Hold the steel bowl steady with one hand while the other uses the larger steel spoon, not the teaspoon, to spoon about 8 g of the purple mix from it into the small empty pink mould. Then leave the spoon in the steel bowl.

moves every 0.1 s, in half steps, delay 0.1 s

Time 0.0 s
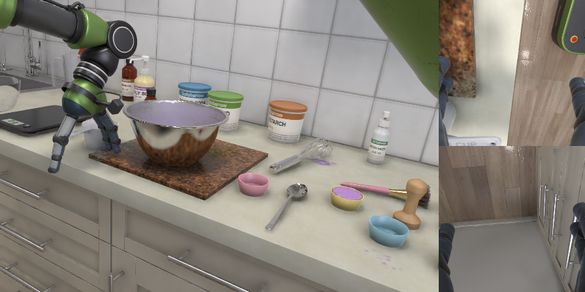C519 R583570299500600500548500587126t500425646i512574647m488574647e514480293 L440569422500600500452500412126t500575645i512426647m488426647e395483377

R496496499 L497498497
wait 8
R494498501501498498500t500501500i500499500m500499500 L496498499501500498500t500499500i500501500m500501500
R491500511503494493500t500509500i500491500m500491500 L497498500506496492500t500491500i500509500m500509500
R484502526507486485500t500512500i500488500m500488500 L496496499514492486500t500492502i500503501m500503501
R472496544510478478500t500511499i500489499m500489499 L491488495523486475500t500486504i500510503m500510503
R458488556511470473500t500510499i500490499m500490499 L485474490529482467500t500496499i500505499m500505499
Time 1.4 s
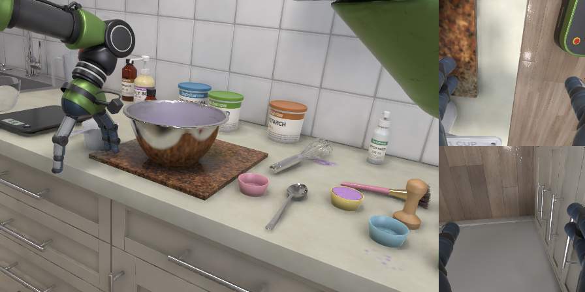C519 R582570301502600501546498589115t500433646i512565647m488565647e510483292 L441569422503600503453503412120t500568646i512432647m488432647e392486374

R441474563511464470500t500511500i500489500m500489500 L475454480531478461500t500493498i500509499m500509499
R429460569511458470500t500512500i500488500m500488500 L467428468532472457500t500496497i500507498m500507498
R422448571511454473500t500512500i500488499m500488499 L461406459532470454500t500491499i500510499m500510499
R416438579509448476500t500512495i500488494m500488494 L459380452529464451500t500489500i500511500m500511500
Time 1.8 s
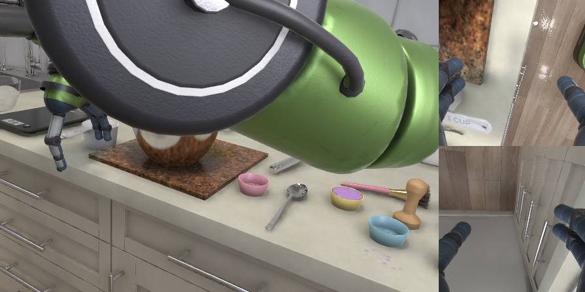C519 R575567310516598509529487595088t500447646i512552647m488552647e491497291 L438564421520596519466525410101t500559646i512441647m488441647e378500359

R412430591507440482500t500512490i500487489m500487489 L460362450524458448500t500488500i500512500m500512500
R416432607502434488500t500513485i500487486m500487486 L477360471511450445500t500488500i500512500m500512500
R423436621494428495500t500512489i500489490m500489490 L498374499495444445500t500493500i500506500m500506500
R436446634489426501500t500511494i500490495m500490495 L529408544476440450500t500490499i500508500m500508500
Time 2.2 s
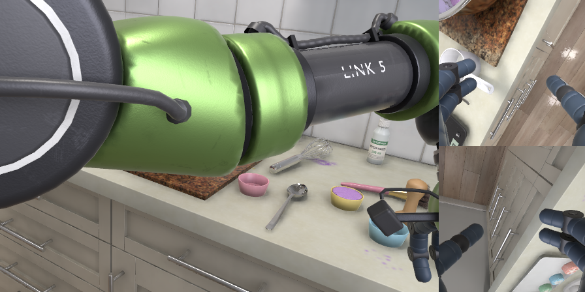C519 R563557324523596519497481598054t500463636i512534636m488534636e474505289 L433544414538584538495543410074t500546646i512455647m488455647e362508342

R446456644484426507500t500510498i500491498m500491498 L556442584461438456500t500498500i500502500m500502500
R451462650480426512500t500506499i500494499m500494499 L574468616449440464500t500493499i500506499m500506499
R452464652476428514500t500506499i500495499m500495499 L580480631441442471500t500482497i500515498m500515498
R446462647474428513500t500505498i500496499m500496499 L574474631437446473500t500496500i500503500m500503500
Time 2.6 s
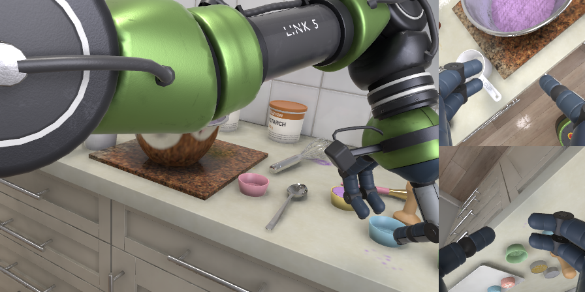C519 R553550346513597518459488591031t500475630i512523631m488523631e474503296 L440533424545580539533525409061t500539645i512460647m488460647e364507348

R437456639476430511500t500502500i500498500m500498500 L566462625436448474500t500506501i500497501m500497501
R427452623478432508500t500505498i500496499m500496499 L550446607439450474500
R422450607481438505500t500500501i500500501m500500501 L536434586444454473500
R426456579486448502500 L522430559454462474500
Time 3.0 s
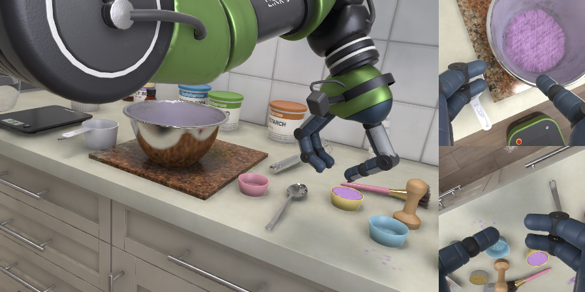C519 R544544368501600507429496570023t500480629i512520630m488520630e476498309 L452528444547585524560489420057t500537645i512463647m488463647e374497369

R436464557490458500500 L511436537466470475500
R456476532496474499500 L503454518480482484500
R476486514498486499500 L499474507489490491500
L500486503
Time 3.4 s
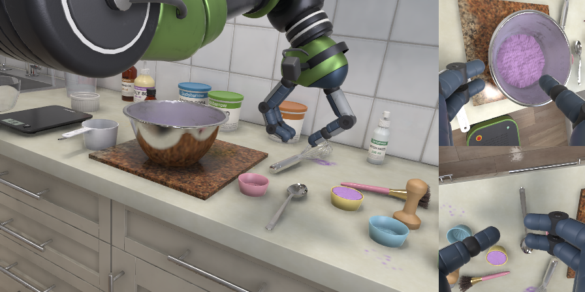C519 R534538379500600500413500550024t500479630i512520631m488520631e473497315 L455519451554583515570465437060t500539645i512462647m488462647e375492377

hold
hold
hold
hold
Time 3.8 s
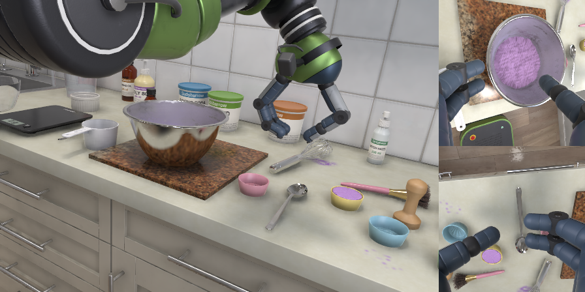C519 R533538380500600500412500548024t500479630i512520631m488520631e473497315 L455517452555582514570463439060t500539645i512462647m488462647e375492377

hold
L497498495
R498498496
hold
hold
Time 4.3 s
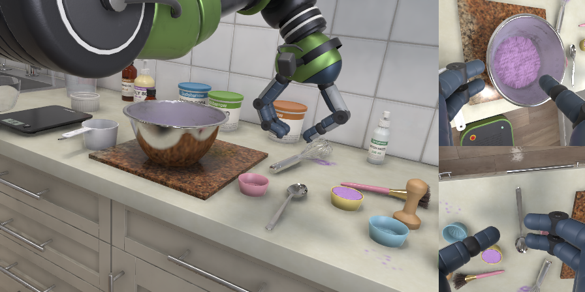C519 R533538380500600500412500548024t500479630i512520631m488520631e473497315 L455517452555582514570463439060t500539645i512462647m488462647e375492377

R497498497
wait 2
R498500499 L497500497
R498512499e502512504 L497512497e500514503
R500530497e502530504 L497530497e500532503
R500552497e502548504 L500550497e502548501
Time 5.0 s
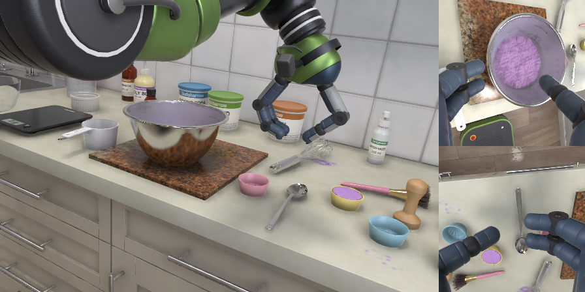C519 R533539380500600500412500548024t500479630i512520631m488520631e472497315 L454518452555582514570463439060t500539645i512462647m488462647e374492377

R500564497e502556501 L500564497e502556501
R498568499e502558501 L501566498e502558501
R498564499e500558503 L498564499e502558501
R498558499e502556504 L498558499e500558503
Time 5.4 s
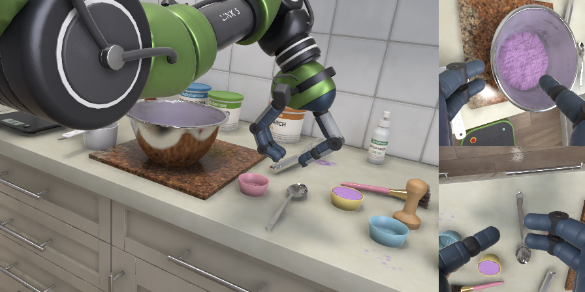C519 R533548380500600500412500548024t500479630i512520631m488520631e472505315 L455528452555582514570463439060t500539645i512462647m488462647e374501377

R498544499e503556505 L497546497e502556504
R498526499
hold
hold
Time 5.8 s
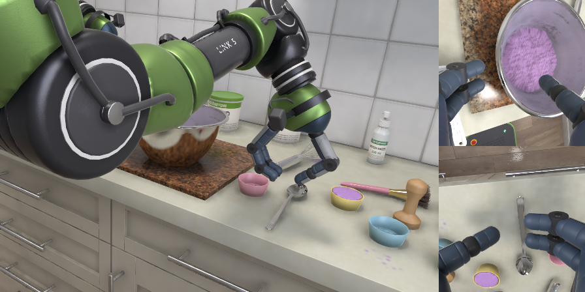C519 R533555380500600500412500548024t500479630i512520631m488520631e472514315 L454535452555582514570463439060t500539645i512462647m488462647e374510377

hold
hold
R497512500 L502510501501496498500
R496524505 L504522508501492498500
R494540511500498500500 L507536513500486500500
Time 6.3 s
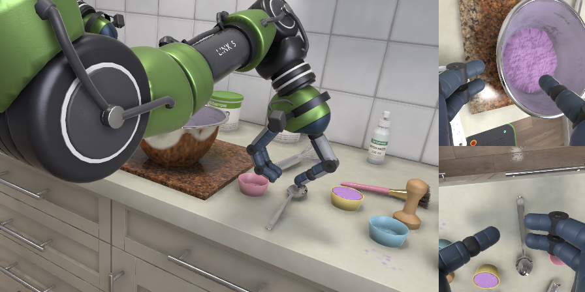C519 R533556380500600500412500548024t500479630i512520631m488520631e473515315 L455536452555582515571463440060t500539645i512462647m488462647e374510377

R492554517 L512546517500484500500i500501500m500501500
R492564519 L517554517500486500500t500495499i500504499m500504499
R493568518 L522554515500488500500t500497500i500504500m500504500
R496562512 L523550513t500495500i500505500m500505500
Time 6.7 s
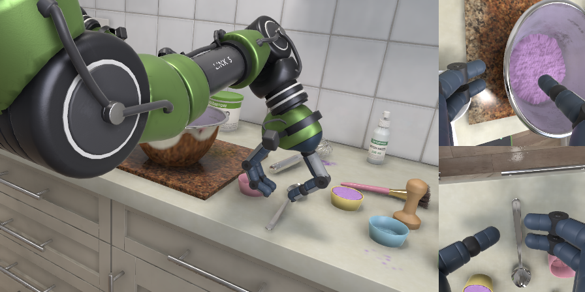C519 R532565383500600500412500547024t500479630i512520631m488520631e472515316 L457543455554582519575463445056t500537645i512464646m488464646e375511376

R497552507 L522542510t500495500i500504500m500504500
R497538503 L521532506t500485497i500512498m500512498
R497528500 L515524504501500498500t500495500i500505500m500505500
Lt500491498i500508499m500508499
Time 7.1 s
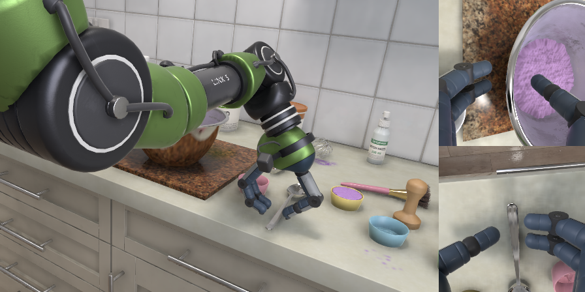C519 R532573384500600500412500547024t500479630i512520631m488520631e472514317 L461550457553582520576463447037t500527644i512473646m488473646e377509378

L503506500t500503502i500498501m500498501
hold
Li500497501m500497501
Lt500502500
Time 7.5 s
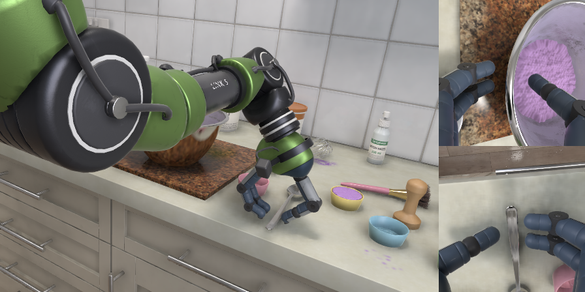C519 R531575384500600500412500547024t500479630i512520631m488520631e472514317 L461551457554582520576463447038t500528646i512473646m488473646e377509378

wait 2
R498502499
R500504500500500503500
R500506500
R500506500
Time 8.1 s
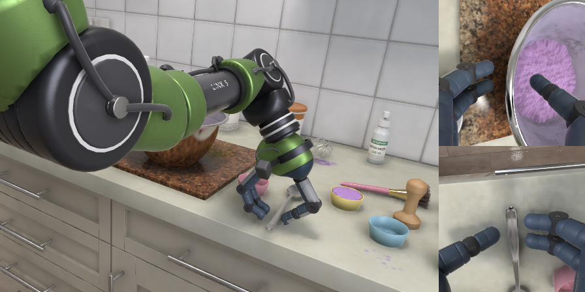C519 R531575384500600500412500547024t500479630i512520631m488520631e472514317 L461551457554582520576463447040t500529645i512472647m488472647e377509378

R498508499500502500500
R500508497
R498508496
R498508499
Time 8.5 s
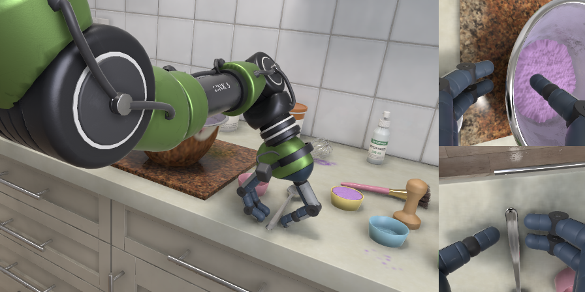C519 R532577384499600500412499548024t500479630i512520631m488520631e473513318 L461551457554582520576463447040t500529645i512472647m488472647e377509378

R498508499
R498508499
R498508499
R498498499t500499500
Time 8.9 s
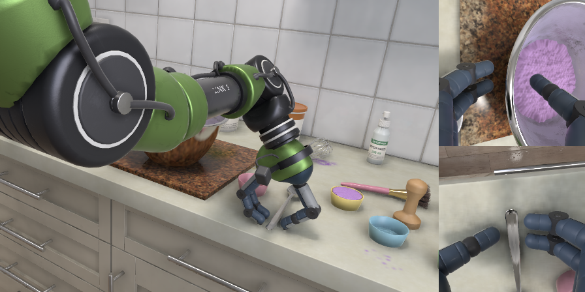C519 R532578384500600500412500548023t500480629i512520631m488520631e473513318 L461551457554582520576463447040t500529645i512472647m488472647e377509378

hold
hold
hold
Rt500499501
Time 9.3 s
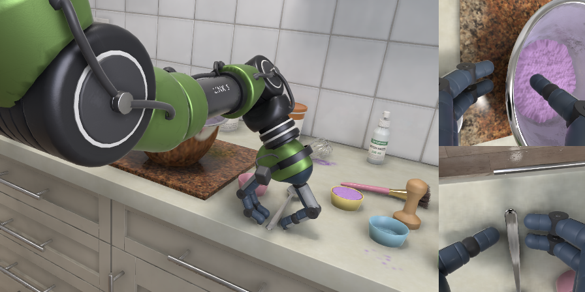C519 R532578385500600500412500548024t500479629i512520631m488520631e473513318 L461551457554582520576463447040t500529645i512472647m488472647e378509378

R498498496
hold
hold
Rt500501500i500498500m500498500 Lt500499500i500502500m500502500
Rt500505500i500495500m500495500 Lt500495500i500505500m500505500
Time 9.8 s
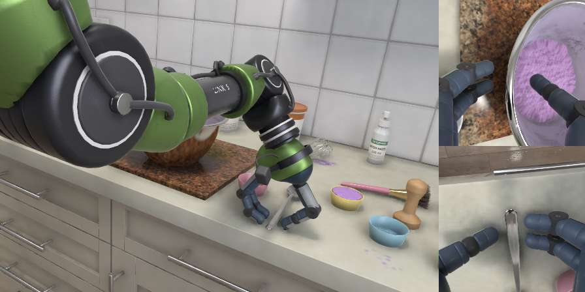C519 R531577384500600500412500548025t500478630i512520631m488520631e473513318 L461551457554582520576463447040t500529645i512472647m488472647e377509378

Ri500495500m500495500 Li500505500m500505500
R498500499t500505500i500494500m500494500 Lt500495500i500505500m500505500
Rt500505500i500494500m500494500 Lt500495500i500505500m500505500
Rt500505500i500494500m500494500 Lt500496500i500505500m500505500
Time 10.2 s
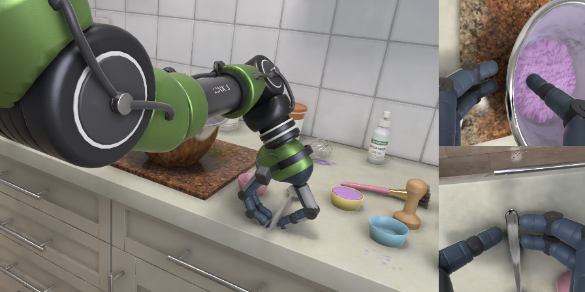C519 R532578384500600500412500548015t500483630i512515631m488515631e473513318 L461551457554582520576463447030t500524645i512477647m488477647e378509378

Rt500505500i500494500m500494500 Lt500495500i500505500m500505500
Rt500505500i500494499m500494499 Lt500496500i500505500m500505500
Rt500505500i500494499m500494499 Lt500496500i500505500m500505500
R498500496t500501499i500499499m500499499 Lt500496500i500505500m500505500
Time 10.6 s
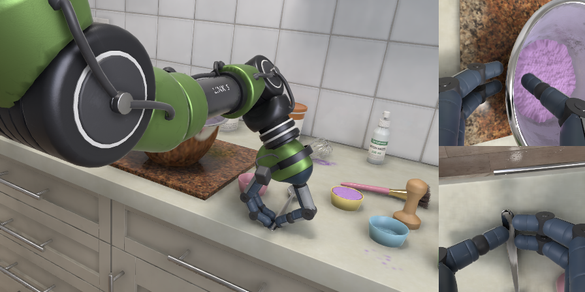C519 R532578384500600500412500548003t500489630i512509631m488509631e473513318 L461551457554582520576463447019t500519645i512483647m488483647e377509378

Rt500503497i500497498m500497498 Lt500496500i500506500m500506500
Rt500504496i500496497m500497497 Lt500496500i500506500m500506500
Rt500506497i500495497m500496497 Lt500496500i500506500m500506500
Rt500506497m500495497 Lt500496501i500506500m500506500
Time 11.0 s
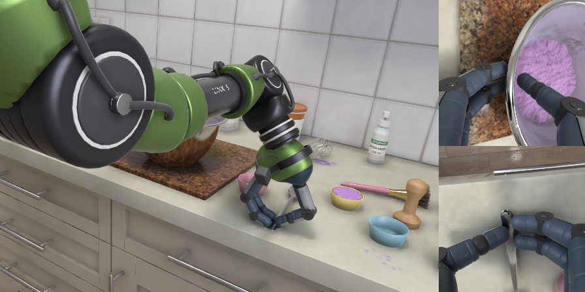C519 R531578384500600500412500548002t500489629i512508631m488508631e473513318 L461551457554582520576463447008t500514645i512489647m488489647e378509378

Rt500507496 Lt500499499i500501499m500501499
Lt500497498i500502498m500502498
Ri500494497m500494497 Lt500493496i500504497m500505497
Lt500490496i500506497m500507497
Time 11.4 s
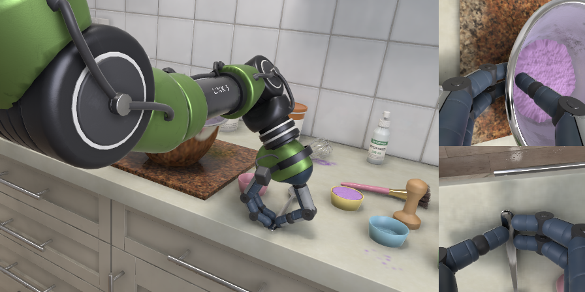C519 R531578384499600500412500548002t500489629i512508631m488508631e473513318 L461551457554582520576463447002t500512645i512493646m488493646e378509378

Lt500491496
R498496499
R498490499
R498484499
R498476499
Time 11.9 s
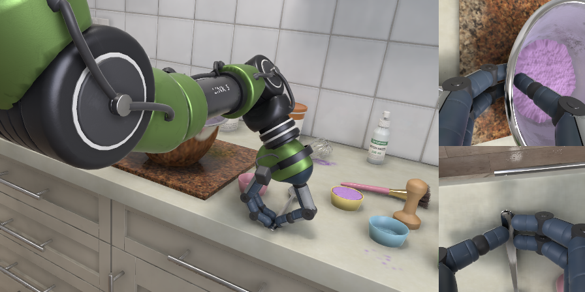C519 R531577384499600500412500548002t500489629i512508631m488508631e473514318 L462551457554582520576463447000t500510644i512495645m488494646e378509378

R498470499
R498464499
R498460499
R498456499
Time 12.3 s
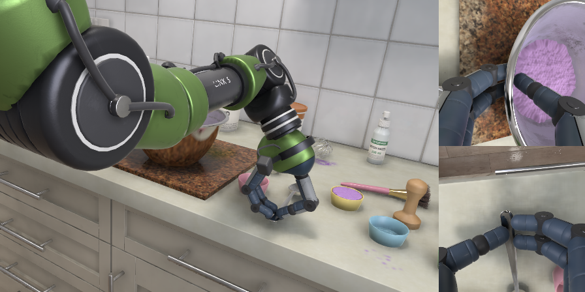C519 R532573384499600500412500548002t500489629i512508631m488508631e473514317 L462551457554582520576463447000t500510644i512495645m488494646e378509378

R498464499
R498476499
hold
hold
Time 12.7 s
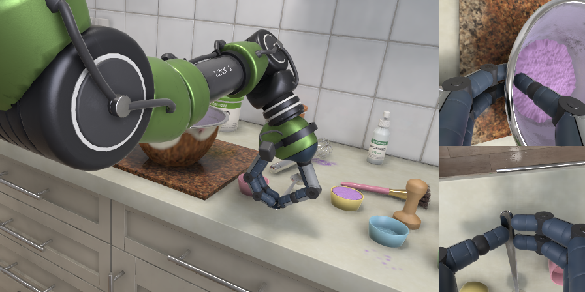C519 R532568384499600500412500548002t500489629i512508631m488508631e473514317 L462551457554582520576463447000t500510644i512495645m488494646e378509378

hold
R497480497500494500500
R494460495498488499500
R491428492497480500500
R489404491494474501500
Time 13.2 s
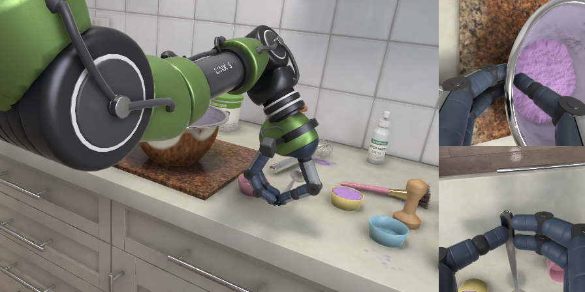C519 R531566384499600500411500546002t500489629i512508631m488508631e472514317 L462551457554582520576463447000t500510644i512495645m488494645e377509378

R488382493492468501500
R487374494490462500500
R484380497487456500500
R484396500484452500500
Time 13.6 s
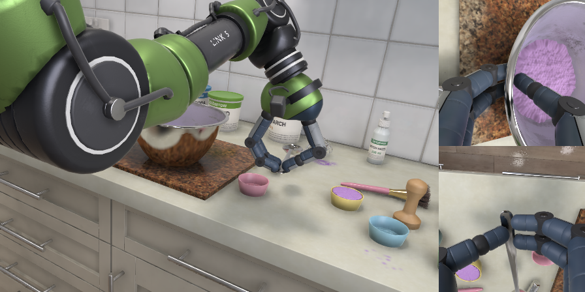C519 R530550383499600496405501531002t500489629i512508631m488508631e472514317 L462551457554582520576463447000t500510644i512495645m488494646e378509378

R485416506483450499500
R486434512483450499500
R486448517483450496500
R485458522483452496500
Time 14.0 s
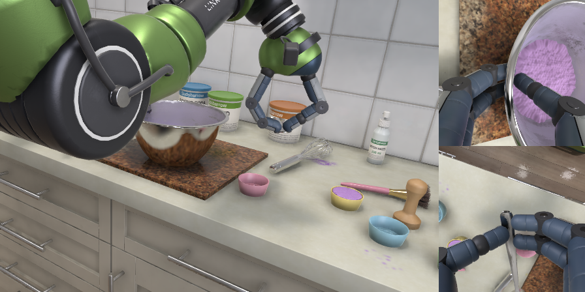C519 R528535384502599487400503506002t500489629i512508631m488508631e472512320 L462551457554582520576463447000t500510644i512495645m488494646e378509378

R483466527483452496500
R482474532482452493500
R480478538482450493500
R479482542483450492500
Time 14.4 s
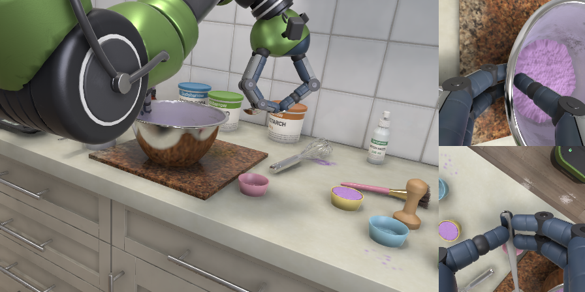C519 R526530388508597479402504479002t500489629i512508631m488508631e470511323 L462551457554582520576463447000t500510644i512495645m488494646e378509378

R475484547483452489500
R471488551483452489500
R468490556483454486500
R462492560481454485500
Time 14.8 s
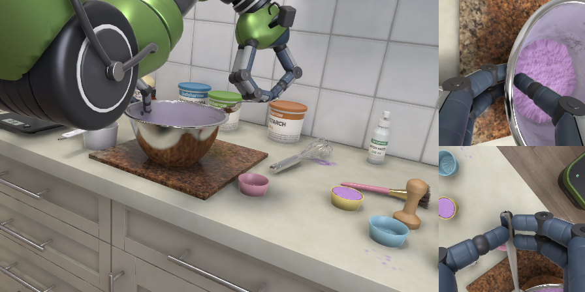C519 R523527395520594473412505454002t500489629i512508631m488508631e468509327 L462551457554582520576463447000t500510644i512495645m488494646e378509378

R456496565479456481500
R452504566476460478500
R447518565473468473500
R444530563470478471500
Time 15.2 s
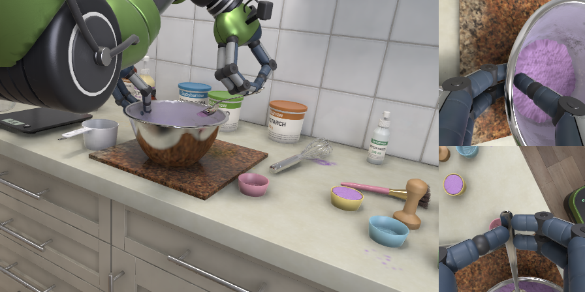C519 R517527405535588469426506433002t500489629i512508631m488508631e463507331 L462551457554582520576463447000t500510644i512495645m488494646e378509378

R444540557471488472500
R446546551476494476500
R453546542484498482500
R462540534
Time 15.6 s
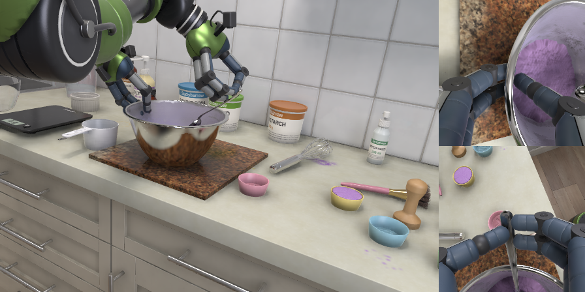C519 R509532414551576460433505426002t500489629i512508631m488508631e457502338 L461551457554582520576463447000t500510644i512495645m488494645e378509378

R472534526
R477528520
R480524515502498501500
R482522513
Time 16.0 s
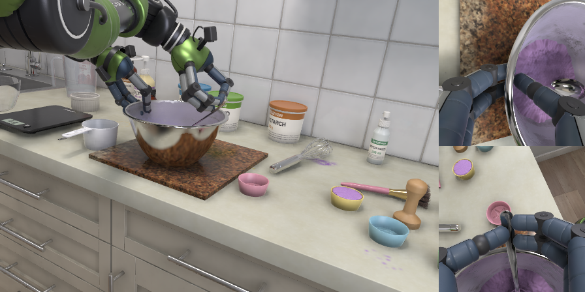C519 R504538419554572457434505425002t500489629i512508631m488508631e454497344 L461551457554582520576463447000t500510644i512495645m488494646e377509378

R483522515503498503500
R483522515503500503500
R482522513503500503500
R482520513505500504500
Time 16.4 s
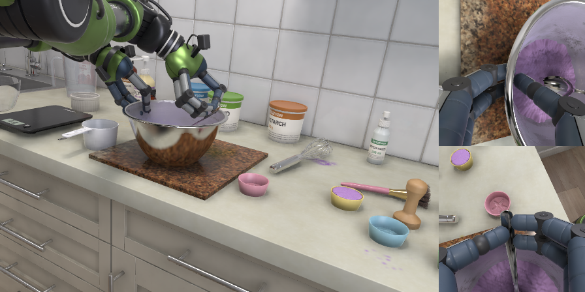C519 R501542422554573458434505425002t500489629i512508631m488508631e453495346 L461551457554582520576463447000t500510644i512495645m488494646e377509378

R482518513503500505500
R483514515505500507500
R486508512507500508500
R488504508509500508500
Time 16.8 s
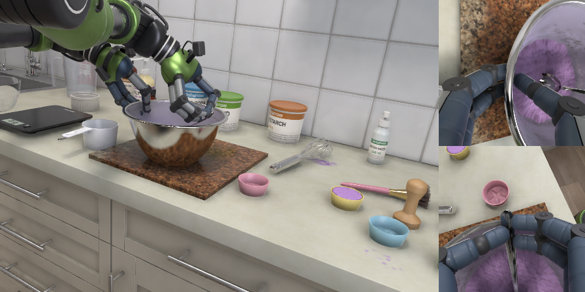C519 R499545425552575459434505425002t500489629i512508631m488508631e452491349 L461551457554582520576463447000t500510644i512495645m488494646e377509378

R493498502511500509500
R500492497511500512500
R503488493513500513500 Lt500493497i500505498m500507497
R506484492514500514500
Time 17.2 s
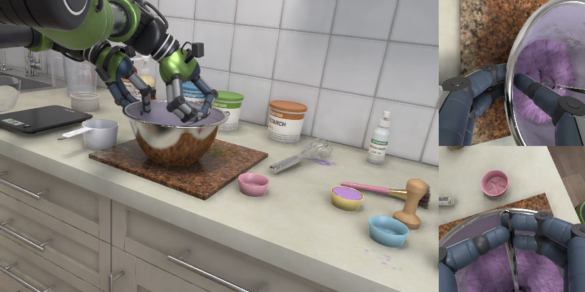C519 R497546426548579463434506425002t500489629i512508631m488508631e452493347 L461551457554582520576463447000t500510644i512495645m488494646e377509378

R506486489516500515500
R509484489517500517500
R513488484519500521500
R515490481523502526500
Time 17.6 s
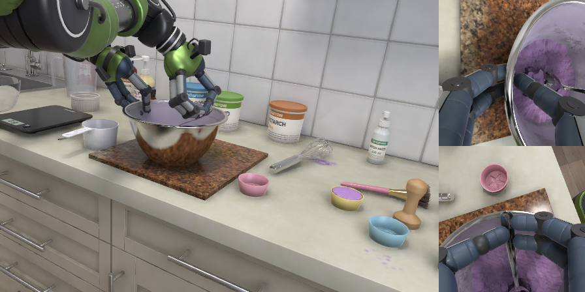C519 R498544426542586470433506426002t500489629i512508631m488508631e454498343 L461551457554582520576463447000t500510644i512495645m488494646e377509378

R518494478526502528500
R521498474529502531500
R525498472528500533500
R529498467529500534500
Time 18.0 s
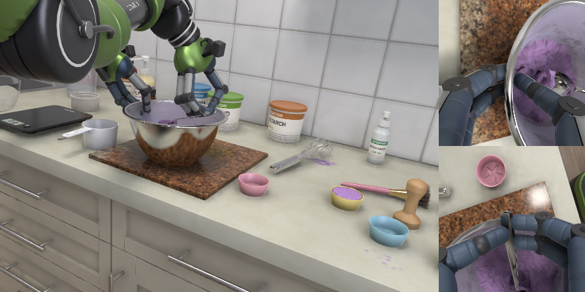C519 R500543423529594481432506427002t500489629i512508631m488508631e458504336 L461551457554582520576463447000t500510644i512495645m488494646e377509378

R530498465528500533500
R530500465525502530500
R527500470521502525500
R519498477515500520500
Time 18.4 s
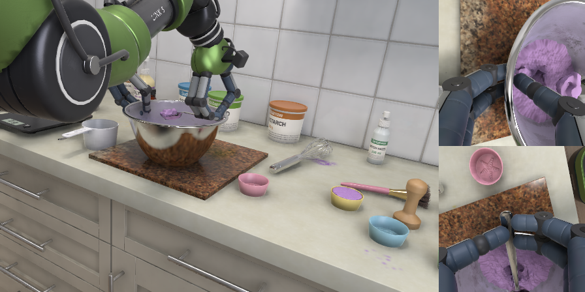C519 R504544419512599495431505428002t500489629i512508631m488508631e462510328 L461551457554582520576463447000t500510644i512495645m488494646e377509378

R511498486510500513500
hold
hold
hold
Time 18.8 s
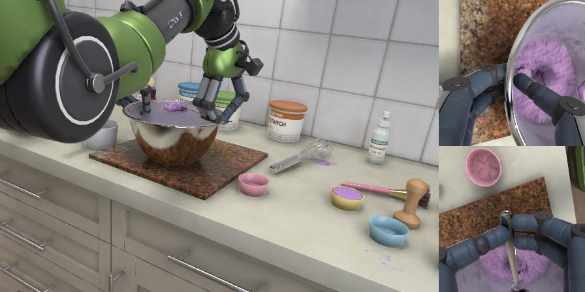C519 R506544417503600502430504429002t500489629i512508631m488508631e465512324 L461551457554582520576463447000t500510644i512495645m488494646e377509378

hold
hold
hold
R501498496
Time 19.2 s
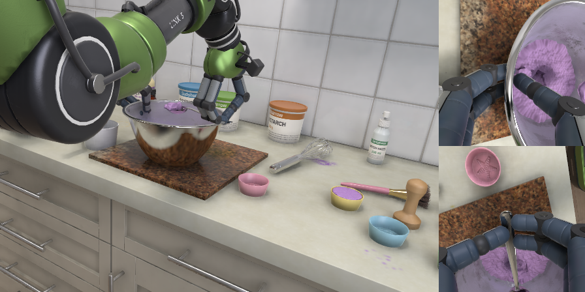C519 R507544417503600502430503429002t500489629i512508631m488508631e465512324 L461551457554582520576463447000t500510644i512495645m488494646e377509378

R503498497
hold
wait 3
R500496497501500493500
R500492500501500486500
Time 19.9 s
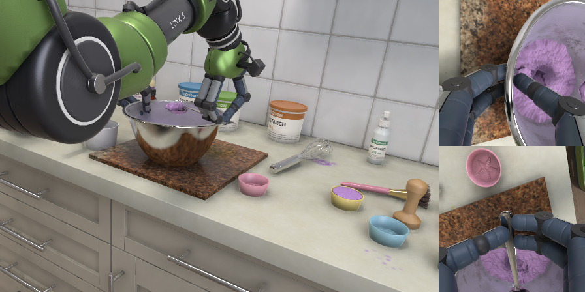C519 R507544416503600502430503429002t500489629i512508631m488508631e465512324 L461551457554582520576463447000t500510644i512495645m488494646e377509378

R500488503502498476500
R501484508501498467500
R501480511500496462500
R500478513500494456500
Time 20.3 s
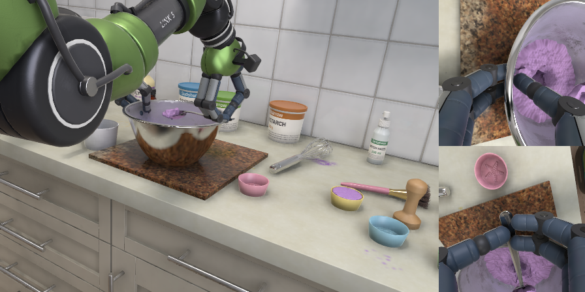C519 R507543417513599502431511428000t500490629i512508631m488504629e463513323 L461551457554582520576463447000t500510644i512495645m488494646e377509378

R499478514500492452500
R497478516500490449500
R495480516502488450500
R492480517502486450500
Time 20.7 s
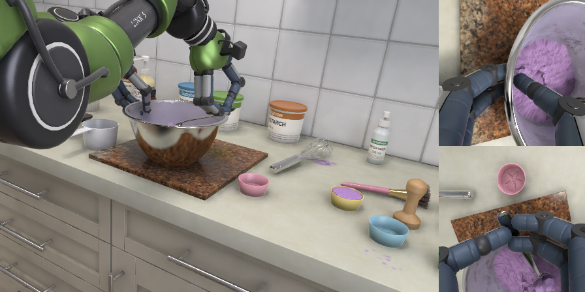C519 R508540420537593503438527426000t500491628i512509632m488503628e458514323 L461551457554582520576463447000t500510644i512495645m488494646e377509378

R490480515503484451500
R490482515503482451500
R487482516505480453500
R487484516505478453500
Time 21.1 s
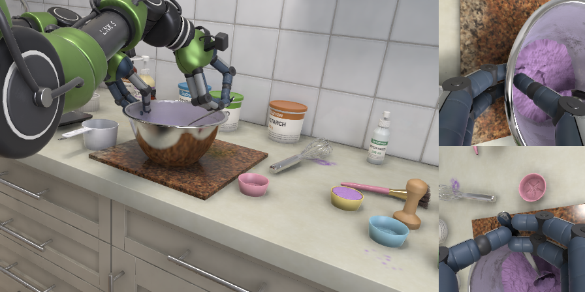C519 R508536423560580508454542422000t500491628i512509632m488503628e454516320 L461551457554582520576463447000t500510644i512495645m488494646e377509378

R485486516505476455500
R486486514505474455500 Lt500494498i500506498m500508496
R483486515504474457500
R483488515504472457500
